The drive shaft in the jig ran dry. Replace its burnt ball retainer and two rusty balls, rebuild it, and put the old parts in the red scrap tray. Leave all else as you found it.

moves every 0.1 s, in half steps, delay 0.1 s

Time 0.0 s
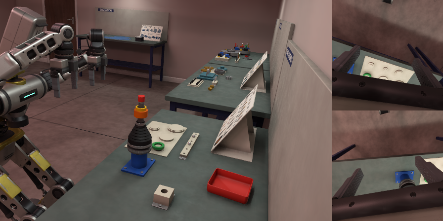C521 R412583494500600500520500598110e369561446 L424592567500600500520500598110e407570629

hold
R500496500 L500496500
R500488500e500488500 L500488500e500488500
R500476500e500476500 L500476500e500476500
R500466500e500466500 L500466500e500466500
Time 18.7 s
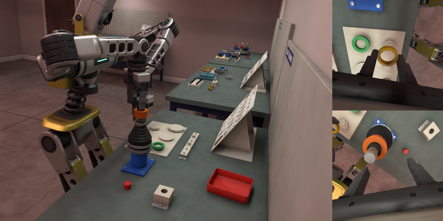C521 R479588487500600500558500418080e435532430 L478629536499600500411499546041e506526583

R514526526502488500500 L497586521500482500500e535600508
R506534509502494500500 L499576513500484500500e532604521
R500524500 L501562504500490500500e521588522
L502550500e512570518
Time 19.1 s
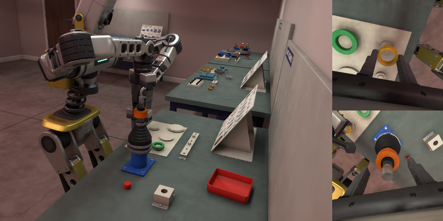C521 R483592494500600500565500424080e442533435 L478648541500600500406500535041e512546583

L502532500e505550511
L502516500500500498515e502530508
L500506500500500498512e501514506
hold
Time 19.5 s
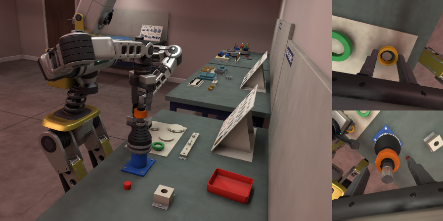C521 R483593494500600500565500424080e443533435 L478655541500600500406500534042e514557586

hold
hold
hold
R500516500 L500482500
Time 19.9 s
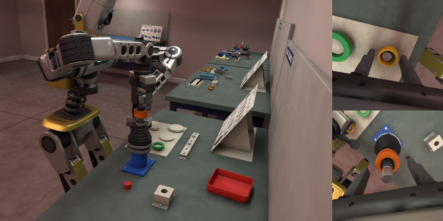C521 R483593494500600500565500424080e442533434 L478656541500600500406500534053e514558586

R500532500 L500468500
R500538500 L500476500
R500532500
R500518500e502500502
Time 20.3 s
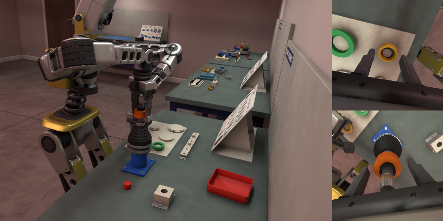C521 R483599494500600500565500424080e443536434 L478651541500600500406500534053e514555587

R500506500
hold
R500500500500500500460
R500500500500500500460
